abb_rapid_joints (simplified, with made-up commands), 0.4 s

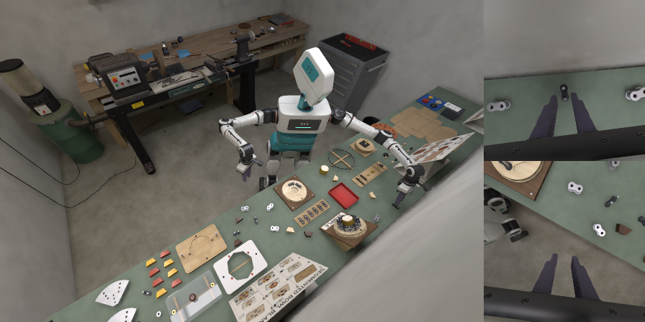R joints 105 61 -89 92 98 -104 -23, 468 -368 1029, 0 0 -100, 82 -58 0, 30. L joints 70 62 -56 62 67 -89 34, 547 583 921, 19 14 -97, 62 -79 0, 30. Torso joints 347. Base. Camera 1167 -365 2095, -61 -3 -79, -3 100 -1
T_ROB_R: MoveAbsJ [104.9,61.5,-89.0,92.1,97.7,-103.7,-23.1], v10, fine, tool0;
T_ROB_R: g_MoveTo 29.7;
T_ROB_L: MoveAbsJ [70.2,62.0,-56.1,62.3,66.5,-88.5,33.6], v10, fine, tool0;
T_ROB_L: g_MoveTo 29.7;
Set_torso [346.5];
Set_base [0.0,0.0,0.0];

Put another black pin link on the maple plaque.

T_ROB_L: MoveAbsJ [69.4,61.5,-56.1,61.4,66.4,-87.4,33.4], v20, fine, tool0;
Set_base [-0.2,0.0,0.0];
